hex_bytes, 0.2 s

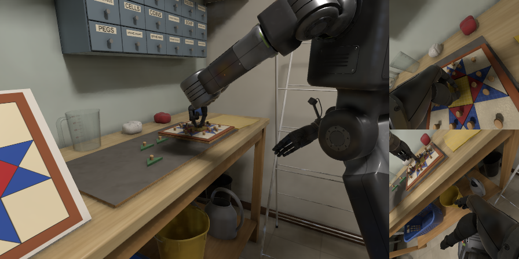R 355 314 863, -71 45 -54, -36 42 83, 96, tips 15 -12 123, 21 106 124, 4 106 125, -13 107 122, -28 104 102. L 13 258 1039, 0 100 0, 95 0 -31, 1, tips 16 -35 124, 16 -58 126, 6 -44 68, -10 -41 61, -21 -40 55. Base. Camera 305, 0 26 97, 100 1 0

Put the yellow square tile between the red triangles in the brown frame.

8008008008008008000008008008008008008008008008008008008008008008007F87F280D800800800FFF800800800800800800800800800800800800800800800800800800
